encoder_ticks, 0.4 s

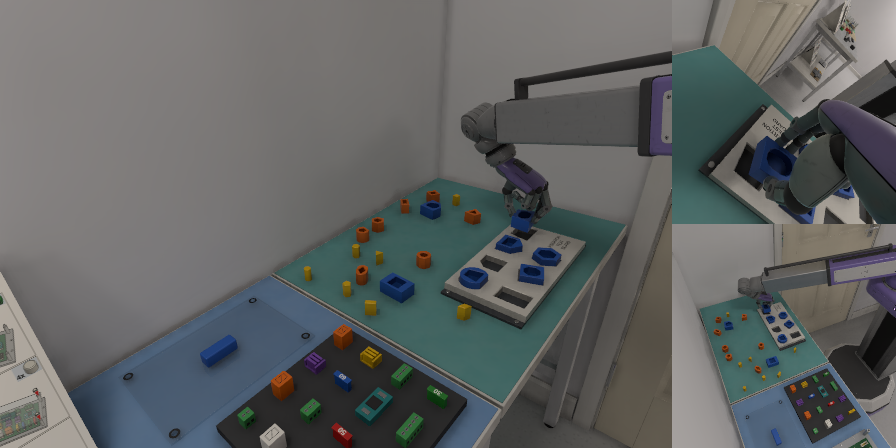R joints 29 75 278 -22 -106 146, 581 -380 813, -2 -1 -100, -99 -10 2, 34, tips 15 22 122, 23 71 123, 6 72 123, -8 28 66, -17 31 57. Torso joints 706. Base. Camera 278 510 1272, 63 -62 -47, -72 -69 -6
2374,2903,278,1801,836,3705,34,15,22,122,23,71,123,6,72,123,-8,28,66,-17,31,57,706,0,0,2048

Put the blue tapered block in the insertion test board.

2390,2892,295,1828,827,3756,20,17,47,113,22,57,120,5,59,119,-8,28,65,-16,31,59,706,0,0,2048
